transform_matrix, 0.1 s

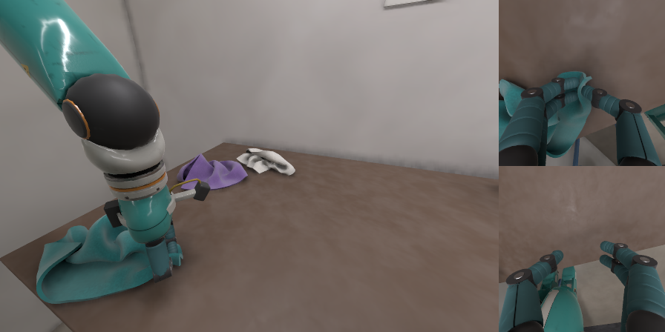R 415 -316 280, 0 1 -100, -20 -98 -1, 55, tips 0 -37 145, 12 35 147, -12 35 147. L 299 241 15, 3 4 -100, -61 -79 -5, 2, tips 0 8 139, 12 -12 142, -12 -12 142. Base. Head 25 25. Camera 192 39 273, 82 38 -42, 42 -91 0
right matrix: 0.980 -0.198 0.000 0.415 -0.198 -0.980 0.007 -0.316 -0.002 -0.007 -1.000 0.280; gripper: 0.055; thumb: 0.000 -0.037 0.145; index: 0.012 0.035 0.147; middle: -0.012 0.035 0.147
left matrix: 0.795 -0.606 0.027 0.299 -0.606 -0.794 0.041 0.241 -0.004 -0.049 -0.999 0.015; gripper: 0.002; thumb: 0.000 0.008 0.139; index: 0.012 -0.012 0.142; middle: -0.012 -0.012 0.142
base: 0.000 0.000 0.000
head: 0.438 0.438

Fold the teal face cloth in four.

right matrix: 0.980 -0.198 0.000 0.415 -0.198 -0.980 0.007 -0.316 -0.001 -0.007 -1.000 0.281; thumb: 0.000 -0.037 0.146
left matrix: 0.795 -0.605 0.026 0.301 -0.606 -0.794 0.040 0.243 -0.004 -0.048 -0.999 0.015; gripper: 0.000; thumb: 0.000 0.001 0.138; index: 0.012 -0.004 0.141; middle: -0.012 -0.004 0.141
head: 0.435 0.439
